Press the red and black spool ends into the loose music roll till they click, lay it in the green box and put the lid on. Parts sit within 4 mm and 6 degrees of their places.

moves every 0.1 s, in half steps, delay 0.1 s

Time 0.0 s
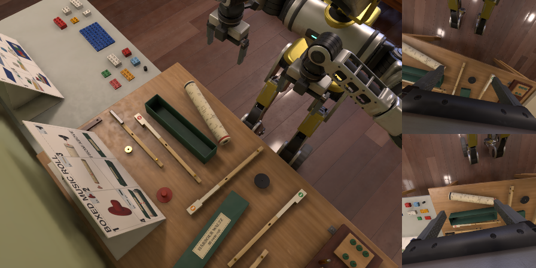C564 R524684417500600500576500435110e497662476 L576688375500600500576500435110e631657335

hold
R500494500 L500494500
R500480500e500482500 L500480500e500480500
R500464500e500464500 L500464500e500464500
R500456500e500456500 L500456500e500458500
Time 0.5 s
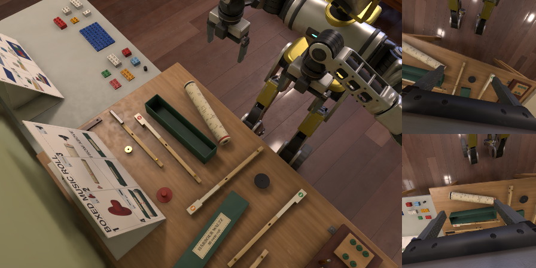C564 R524681417500600500576500435110e497660475 L576685375500600500576500435110e631656335

R500458500e500458500 L500460500e500460500
R500468500e499464502 L500468500e501464498
R500484500e499480502 L500484500e501480498
hold
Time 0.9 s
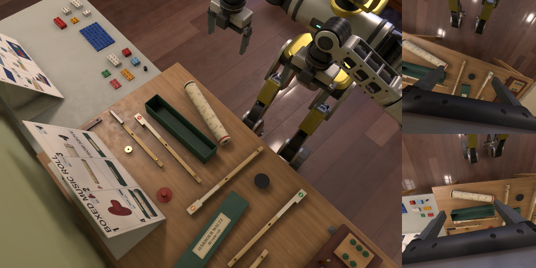C564 R524673417500600500576500435110e497651475 L576677375500600500576500435110e631646335

hold
hold
hold
L501504502500494500460
R500500500 L501512504500488500460e508490502
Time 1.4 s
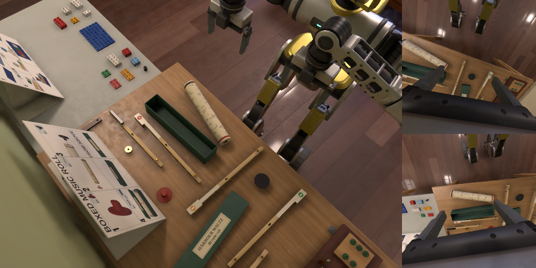C564 R524673417500600500576500435110e497650476 L576677375500600500576500435110e631646335

L499520504500482500460e514480502
L498528506500476500500e514478504
L498536508500470500500e510482503
R501502498500500500462 L496540507500466500500e504494501
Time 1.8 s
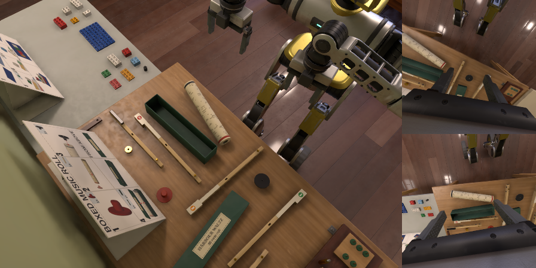C564 R524673417500600500576500435110e497650476 L576681376500600500584500446068e633643336

R505510489502504499500e502492494 L497540505500466500500
R511518476505510495500e504484486 L497540505500466500500
R519528460506518491500e507478473 L496540507500466500500
R527542445509524490500e509476457 L496540507500466500500
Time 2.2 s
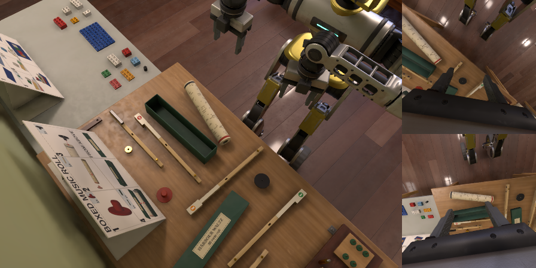C564 R525675414502600502573500432072e498649474 L575690378500600500595499470068e633642336

R534548435511528489500e511480443 L498538508500466500500
R539552430510530486500e512496433 L499540510499464502500
R539556425510532484500 L499542510501464502500
R539556423508532484500 L498540508502466501500
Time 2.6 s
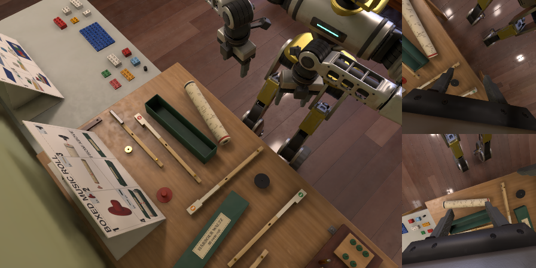C564 R532685401512599509558500418072e500645462 L575699380500600500600500497068e631645335

R538556421507532483500 L497540505500466500500
R535556422507532481500 L498542508500466500500
R537556423505532481500 L500542508500466500500
R537556423505532483500 L498542508500466500500
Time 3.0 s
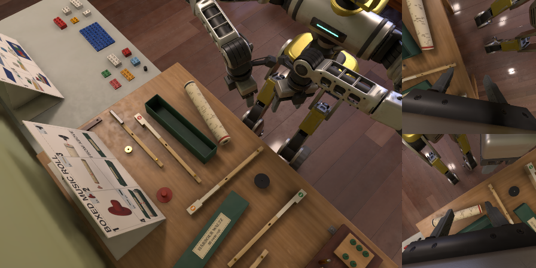C564 R541698383527596511536501407072e503652446 L574709381500600500597500523068e629648335

R535556422503532482500 L495540509500464500500
R535556422501532480500 L496540507500464500500
R535556422501532480500 L496538507500466500500
R536554421499532481500 L496540507500466500500e487510503
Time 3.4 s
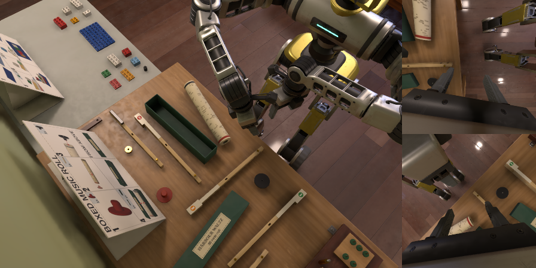C564 R548710366543590506512501401072e508661433 L573718383500600500587500549068e626651335

R534554418497534481500 L498540508499464502500
R535556416497534481500 L498538508499466502500
R534556418497532481500 L498534508500470500500
R531558423494532482500 L500530506500474500500
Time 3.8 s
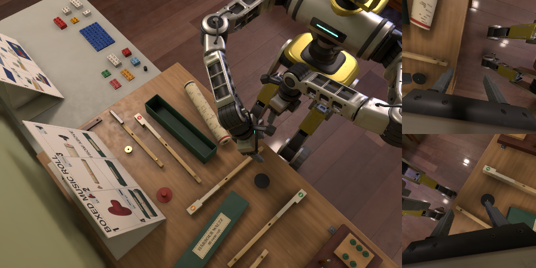C564 R556723348555583493487501401072e516672423 L573727385500600500571500570068e623654336

R523562438492532483500 L501522504500482500500
R514562454492528483500 L499514502500488500500
R507550473495522486500 L498506501
R503536488496516491500 L500502500
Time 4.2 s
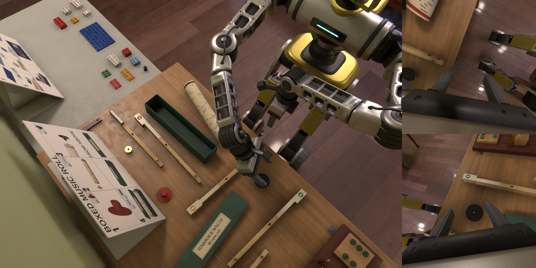C564 R561736334562575477465500406072e524684418 L573732386500600500559500580068e621657337

R503522497497510495500
R500516500499506498500
R500510500498504499500
R499506502498502499500
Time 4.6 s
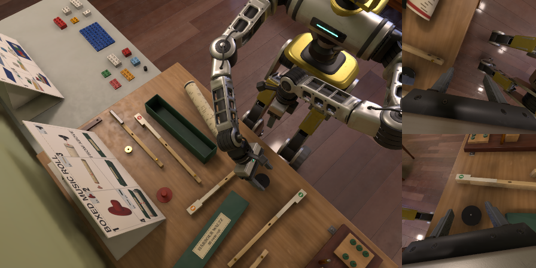C564 R562742333564571470457501410072e524688420 L573732386500600500559500581068e621657337

R499504502
hold
hold
hold
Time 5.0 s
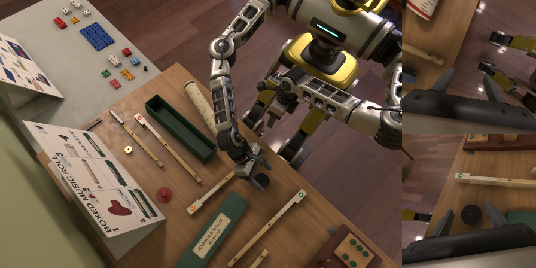C564 R562743333563571469456500410072e523689421 L573732386500600500559500581068e621657336

R500508500
R500518500
R500528500
R498532499
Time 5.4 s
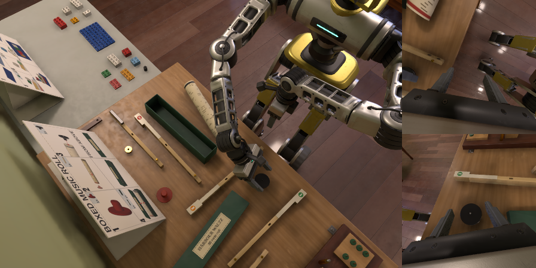C564 R562746333563571469456500410072e524690420 L573732386500600500559500581068e621657337

R498528499
R500518500
R502508501
hold
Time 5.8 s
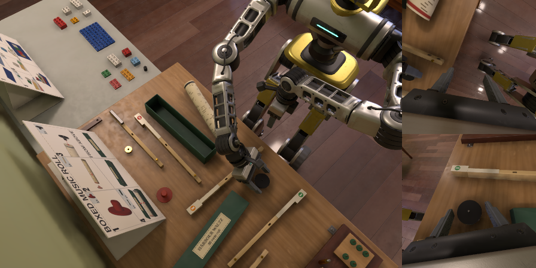C564 R562751333564571469456500410072e526693420 L573732386500600500559500581068e621657336

hold
R500500500500500500460
R500500500500500500460
R500500500500500500460
R500500500500500500490
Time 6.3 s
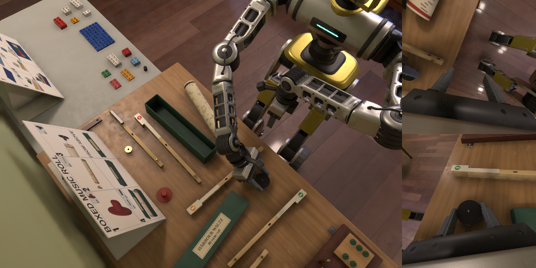C564 R562751333563571469456500410053e526693420 L573732386500600500559500581068e621657336

R498492499500500500490 L494496507
R498476499500500500490 L484490514
R498454499 L478486521
R500434500 L475484524
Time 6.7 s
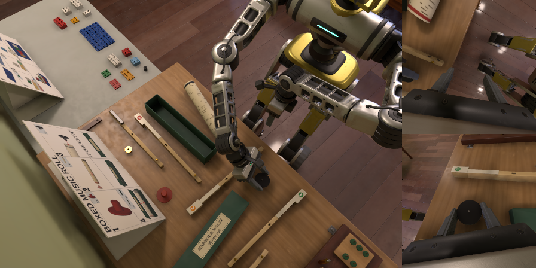C564 R561749333563571469456500410052e525692420 L571731387500600500559500581068e619657338

R500418500500502500500 L476484519
R499404496500506500500 L484490512
R496398491501510498500e478438505 L490494508
R495398486501516498500 L493496504
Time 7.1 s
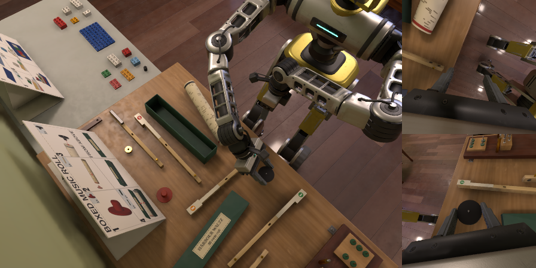C564 R561731333562571467454500411052e520683422 L566728391500600500559500581068e614656341

R494398482500520500500 L497498503
R493398480500524500500 L499500502
R494398478500526500500
R494400476500526500500
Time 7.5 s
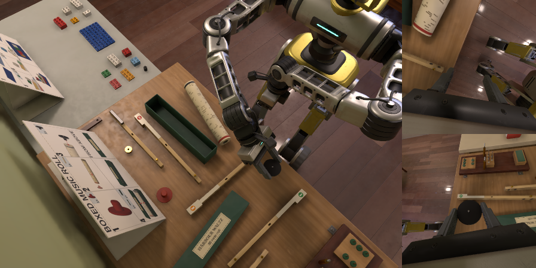C564 R560708329557571458441500419052e517669423 L565728392500600500559500581068e613655341

R495402474500526500500
R491402471500526500500
R491406473498524499500
R492416477498522499500
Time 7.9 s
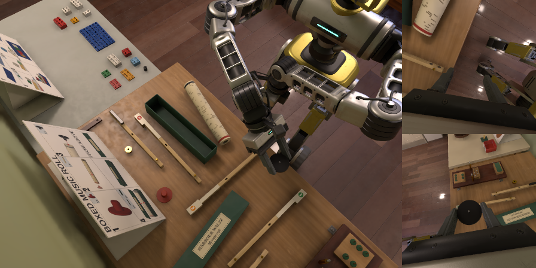C564 R558686323547571448426500433052e519655422 L565728392500600500559500581068e613655341

R494434482500516500500
R499456489500510500500
R500474494500508500500
hold
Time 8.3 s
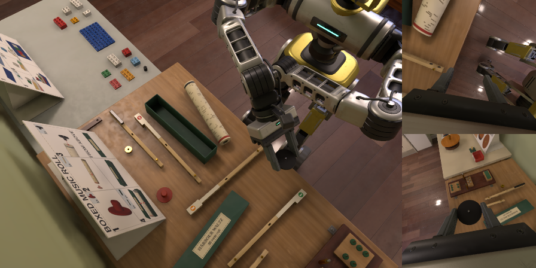C564 R557671319541571442418500443052e523646421 L565728392500600500559500581068e613655341

hold
hold
hold
B501500499
B506500491
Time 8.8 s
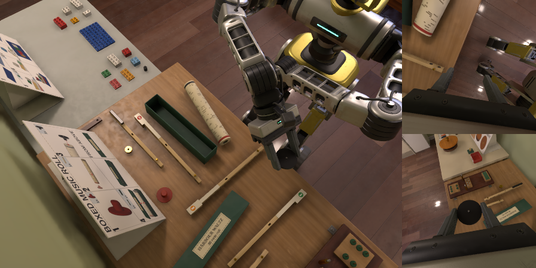C564 R557670319539571441417500444052e524645421 L565728392500600500559500581068e613655341

B515500477
B526499462
R494502498 B535498449
B542498439
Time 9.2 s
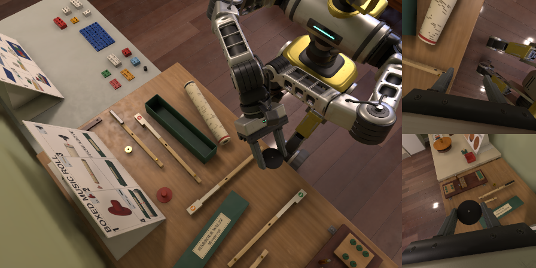C564 R545670319535571439413500450052e518645423 L558728391500600500564500577068e602655337

R498500501 L498500501 B545498434
B545497433
R499500502 B543497437
B538498444
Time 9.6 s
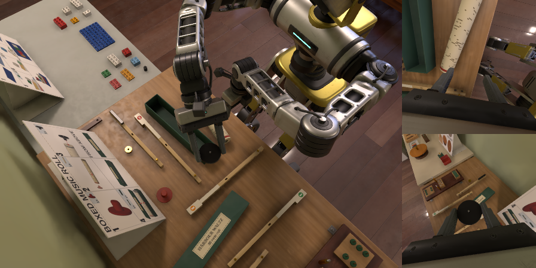C564 R506670323523571433405500468052e501645430 L533728391500600500578500562068e566655330

B531499454
R504498499 B521499468
B510499484
R507498498 L502500499
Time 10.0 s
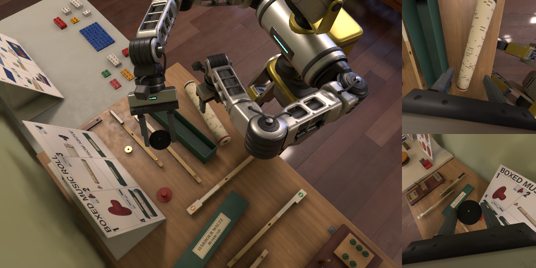C564 R479670331513571431402501482052e489646438 L516728395500600500586500550068e540655329

hold
hold
L500500500
R498500501
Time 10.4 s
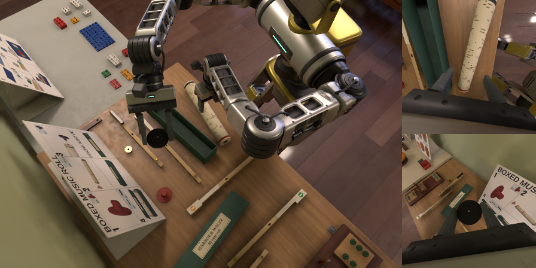C564 R479670331512571430402500483052e489645438 L516728395500600500587500550068e539655329

hold
hold
L499500502
L494502513
L487506526
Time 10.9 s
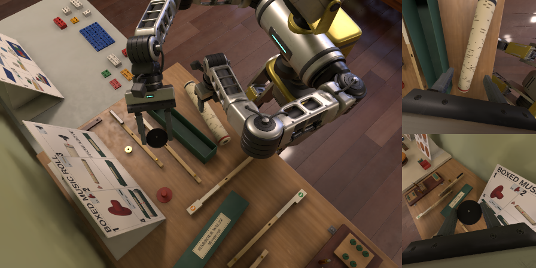C564 R478670331512571430402500483052e489645438 L515728395500600500587500550068e539655329

L478510544
L469512560500502500500
L463514575
L459516582
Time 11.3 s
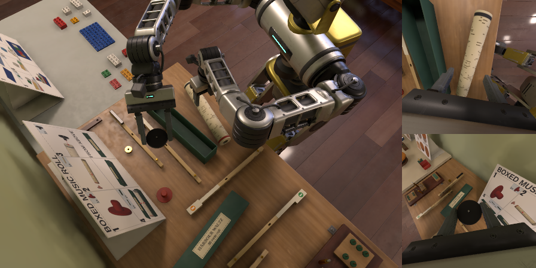C564 R478670331512571431402500483052e489645438 L511730404500600500587500549068e533657338

L463518575502502501500
L469522560
L480526536
L490526516499500502500
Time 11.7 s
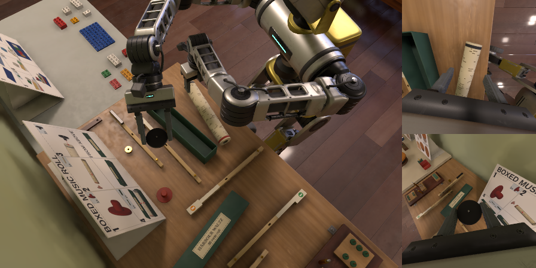C564 R478670331512571430402500483052e489645438 L503734420501600500588499548068e528662355

L497520505
L499514502
L498510499
L501506498
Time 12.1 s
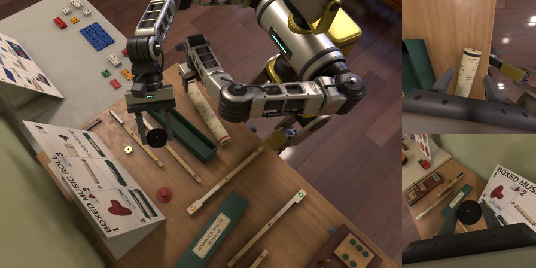C564 R478670331512571430402500483052e489645438 L502738423500600500588500548068e527665358

hold
hold
hold
L498512499500502500500
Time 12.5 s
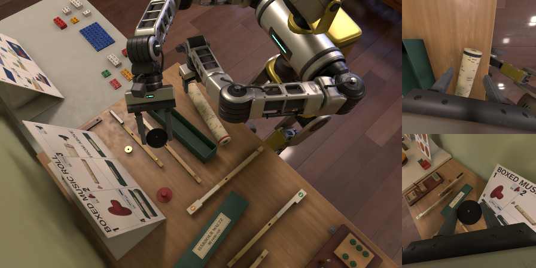C564 R478670331512571430402500483052e489645438 L502739422500600500588500548068e527665358

L499526498
L501538498
L500544500
L500538500
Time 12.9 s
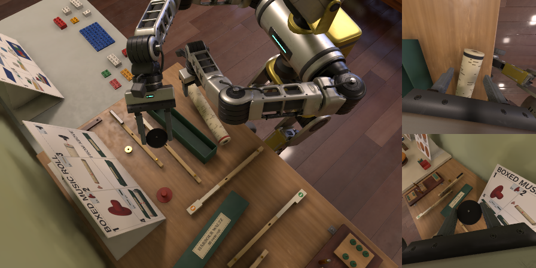C564 R478670331512571430402500483052e489645438 L502746422500600500588500547068e527668358

L500528500
L502514501
L502504501
hold
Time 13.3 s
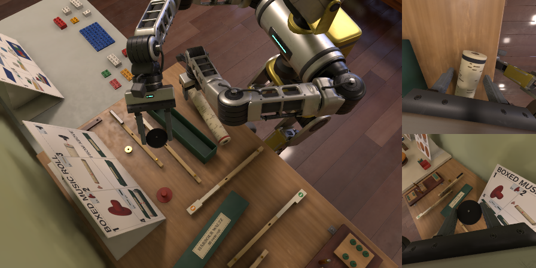C564 R478670331512571430402500483052e489645438 L502751422500600500588500547068e527672359

hold
L500500500500500500460
L500500500500500500460
L500500500500500500460
L500500500500500500490
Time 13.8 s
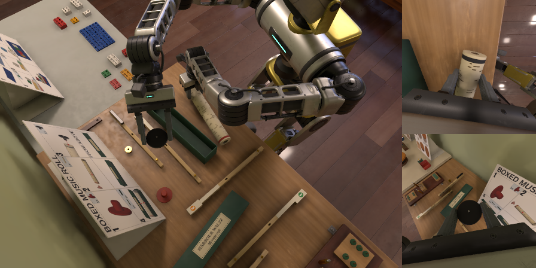C564 R478670331512571430402500483052e489645438 L502751422500600500588500547043e527672359

R495500505 L500492500502500501490
R482500514 L498476499506500502490
R465500530 L496456499509500505490
R447500544500502500500 L499434496512500507500
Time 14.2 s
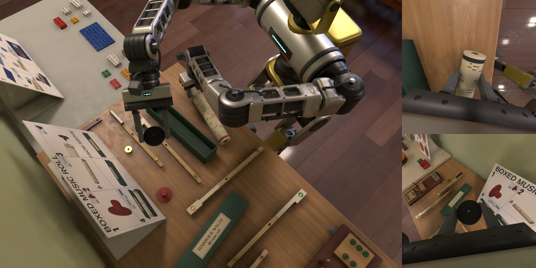C564 R475670333512571430402500483052e488646439 L501747422499600503588500547042e527671357

R435500557 L500416494514500508500
R427500565 L500404494518498509500
R422500566500502500500 L497398489520498511500
R425500563 L493400481522498512500
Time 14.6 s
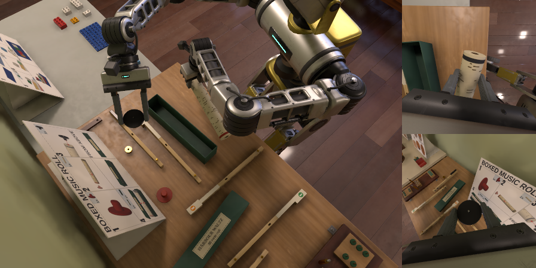C564 R460670347512571430401500484052e484648447 L501728421491598516588500548042e530662347

R440500552 L487404472524498512500
R457500536 L482408460526498513500
R472500521500502500500 L476414450526498513500e549486424
R482502514 L472424441525498515500e553496427
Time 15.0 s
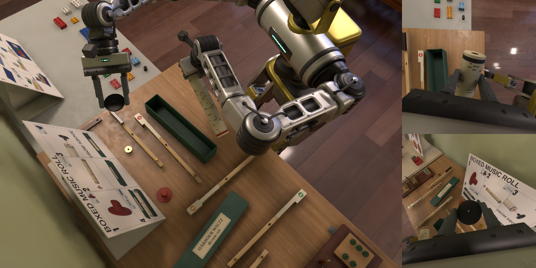C564 R448670357511571430401500484052e483650452 L498707413480592534587500550042e537656331

R489502510 L468432435525498515500e554512430
R495500505 L464442426527496515500e557522434
L461450419527496515500
R500500500 L462454417525496515500
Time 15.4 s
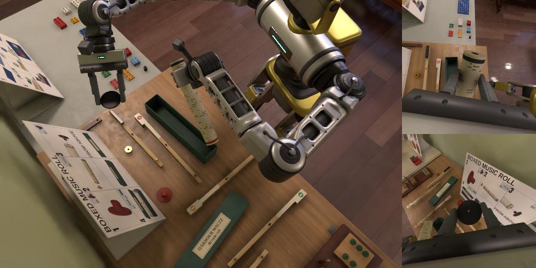C564 R446670359511570430401500485052e482650453 L490692398469580552586500552042e550658315

L462458415525496515500
L466462410525494515500
L469466407524494517500
L471470407524496517500
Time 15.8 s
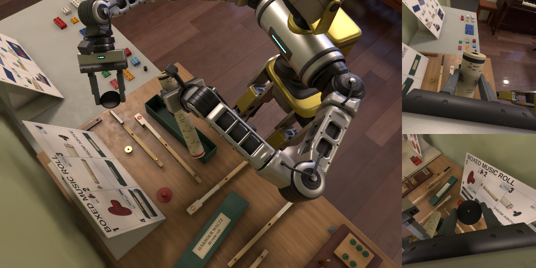C564 R446670359511570430401500485052e482650453 L482683378458564565584500555042e562666305

L471472407524496517500
L473474408524496517500
L475476406524496517500
L478480405524496519500
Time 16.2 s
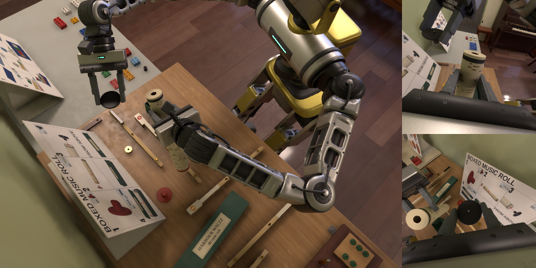C564 R446670359511570430401500485052e482650453 L476677358449544574582500557042e570675301

L480486404526496519500
L484490405526494519500
L495502412526494519500
L508522422524496519500
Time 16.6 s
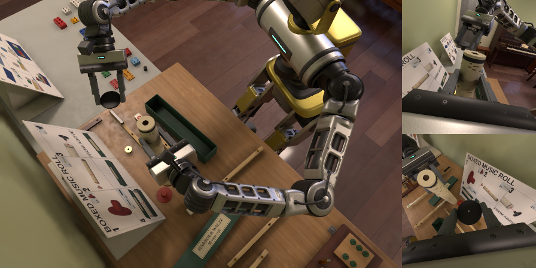C564 R446670359511571430401500485052e482650453 L472674336441520578580500560042e573682301

L514532440519496515500
L514528462514498510500
L511520480509500506500
L507514489505500503500
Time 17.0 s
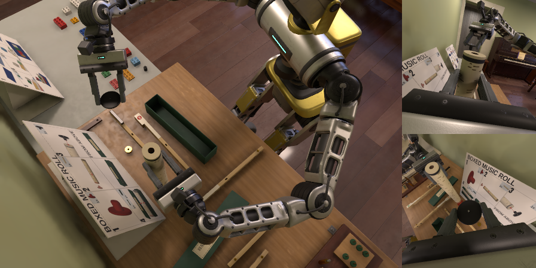C564 R446670359511571430401500485052e482650453 L475680324438503579579500562042e577691302

L503508495503500503500
L502504499
L502504501502500501500
hold
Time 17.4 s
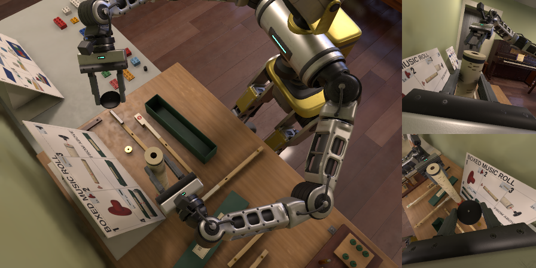C564 R446670359511571430401500485052e482650453 L476682323438500579579500562042e577693302

hold
hold
L500498500
R502500499500500500508 L500500500500500500508
R511500490 L500512500
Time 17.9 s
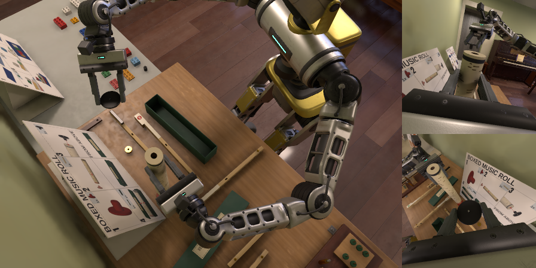C564 R446670359511571430401500485052e482650453 L476683323438500578578500562042e578693302

R522500479 L498526499
R541500463 L498532499500500500508
R554500452 L498534499
R567500443 L500532500
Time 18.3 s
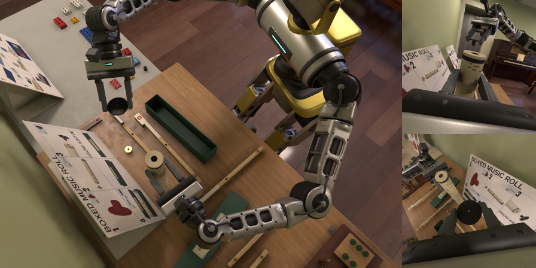C564 R453670353511571430401500485053e483650451 L475688323438500578578500562044e577695303

R572502439 L500528500500500500508e502504501
R569502444e514484471 L500526500e502502501
R558500451500500500500 L500522500e501506502
R542498466 L501520502e501506504
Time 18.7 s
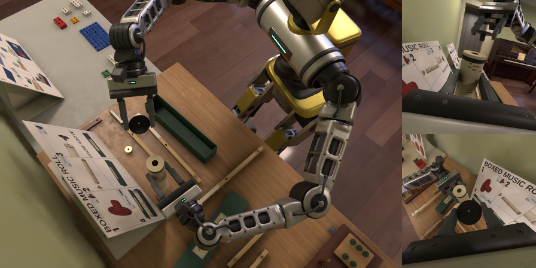C564 R468670340511571430401500485053e485648446 L475695323438500578578500562044e578697304

R527498476 L500516500e501506504
R514498485 L500516500499500498500
R509500488
R505500491 L499510498
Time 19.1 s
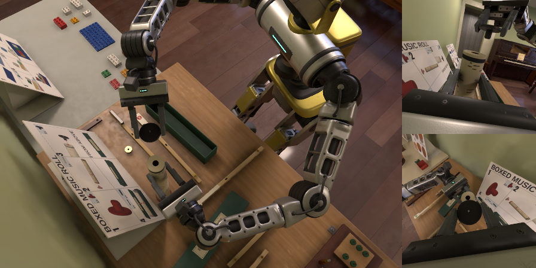C564 R474670335511571430401500485053e487646441 L476696323438499579579500562044e577698304

R503500495 L499506498
hold
hold
hold
R502502486500500500490
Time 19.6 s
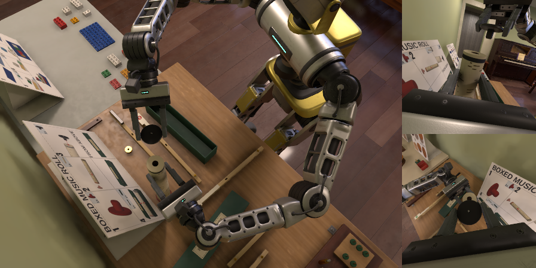C564 R475670334511571430401500485053e488646440 L475696323438500578578500562044e577698304

R504504470
R508508455
R510510447
R508512455499500502500
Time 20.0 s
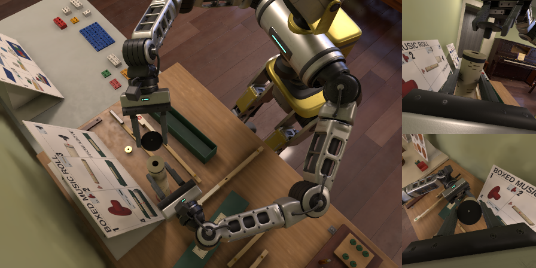C564 R475671328511571430401500485053e491647434 L475696323438500578578500562044e577698304

R504514468
R499516479
R499520487
R500524494
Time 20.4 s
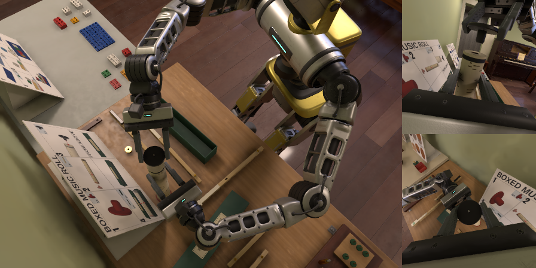C564 R477674320510571430401499485053e496649425 L475696323438500578578500562044e577698304

R500526500
R499526502
R499526502
R500526500
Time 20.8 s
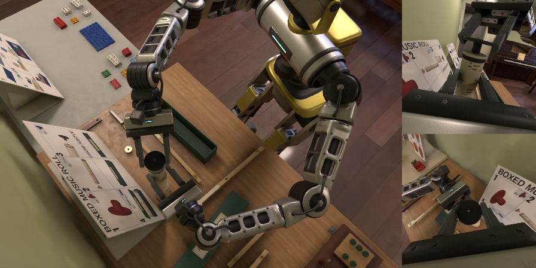C564 R477679320510570430401499485053e494652426 L475696323438500578578500562044e577698304

R500524500
R500520500
R498522499
R499522498
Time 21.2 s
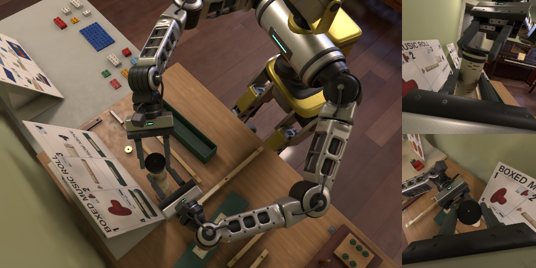C564 R477682320510570429401499485053e493653427 L476696323438500578578500562044e577698304

R499516498
R501508498 L500504500
R499500498
R499494498
